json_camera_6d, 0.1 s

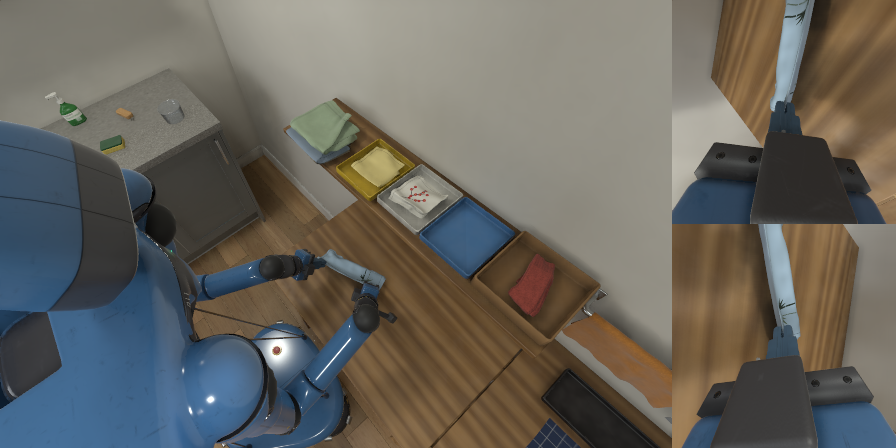R 106 213 1121, 10 -20 97, 32 -92 -23, 2. L -53 139 1183, 63 2 77, -31 92 23, 2. Base. Camera 1138, -9 -54 -84
{"right": {"position": [0.106, 0.213, 1.121], "rotation": [-0.943, -0.332, 0.033, 0.317, -0.921, -0.225], "gripper": 0.002}, "left": {"position": [-0.053, 0.139, 1.183], "rotation": [0.705, 0.390, -0.592, -0.315, 0.921, 0.231], "gripper": 0.002}, "base": [0.000, 0.000, 0.000]}

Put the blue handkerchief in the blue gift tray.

{"right": {"position": [0.100, 0.230, 1.126], "rotation": [-0.945, -0.325, 0.032, 0.306, -0.917, -0.255], "gripper": 0.000}, "left": {"position": [-0.059, 0.157, 1.187], "rotation": [0.703, 0.395, -0.592, -0.304, 0.919, 0.252], "gripper": 0.002}, "base": [0.000, 0.000, 0.000]}
